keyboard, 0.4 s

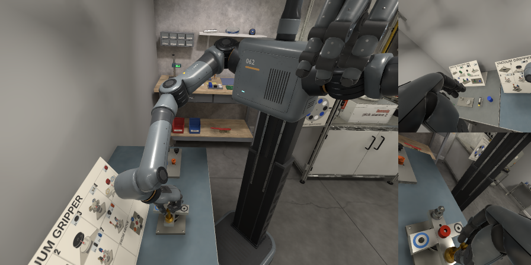R -82 572 431, 0 100 -1, 82 1 57, 12, tips 17 33 125, 25 61 124, 6 60 125, -13 40 66. L 178 42 262, 0 100 0, 74 0 67, 96, tips 17 13 122, 29 -106 123, 6 -107 125, -18 -107 121. Base. Camera 700, 2 51 86, 100 -4 0

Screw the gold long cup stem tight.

R> d1 e9 x12 thumb 1 10 -3 index 0 -3 -1 middle 0 -5 -1 ring 0 0 -2
